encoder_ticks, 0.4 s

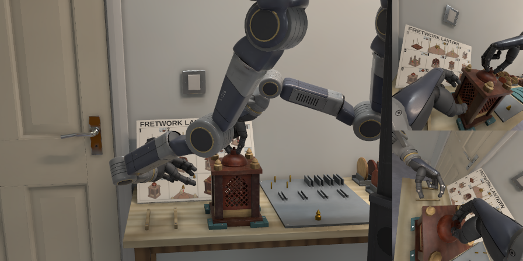R joints 11 25 -58 96 3 -75 31, 464 33 214, 1 1 -100, 94 35 1, 15, tips 15 31 124, 23 59 125, 6 62 125, -11 43 56, -22 42 51. L joints 22 38 8 24 65 -93 -60, 501 165 144, -35 -80 -49, -84 51 -22, 51, tips 15 -14 125, 24 -80 126, 6 -80 126, -10 -40 66, -21 -39 59. Torso joints 771. Base. Camera -661 887 581, 82 -53 -21, -54 -84 -3
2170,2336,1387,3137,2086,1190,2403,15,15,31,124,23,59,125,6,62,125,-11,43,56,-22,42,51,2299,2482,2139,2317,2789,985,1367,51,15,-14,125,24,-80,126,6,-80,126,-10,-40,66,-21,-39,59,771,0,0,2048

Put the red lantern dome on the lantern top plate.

2168,2338,1389,3135,2089,1188,2403,3,14,28,124,24,60,125,6,63,125,-10,43,56,-21,42,51,2299,2483,2139,2316,2789,985,1367,51,15,-14,125,24,-80,126,6,-80,126,-10,-40,66,-21,-39,59,771,0,0,2048
